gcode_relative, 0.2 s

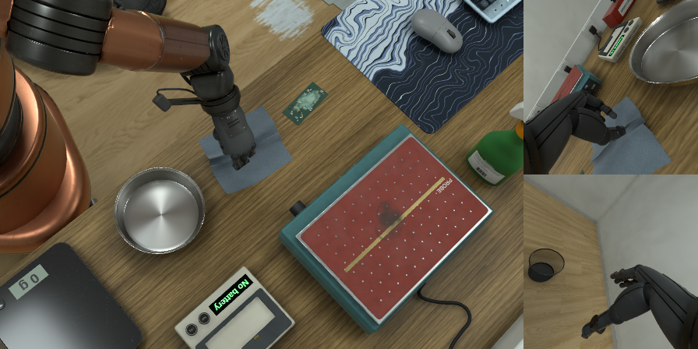R 537 16 993, 0 0 -100, 100 0 0, 81, tips 13 -10 103, 18 89 104, 3 90 105, -11 90 102. L 152 625 783, 0 0 -100, -80 -59 0, 8, tips 13 -24 105, 13 -54 105, 5 -37 60, -8 -34 55. Camera 558 632 1775, -35 4 -93, -4 100 6

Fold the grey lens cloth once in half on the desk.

T2 G91 G1 X-11.9 Y17.2 Z1.6 A0.0 B0.0 C0.0 S8.4
T2 M100 (middle) 0.0 0.3 0.9
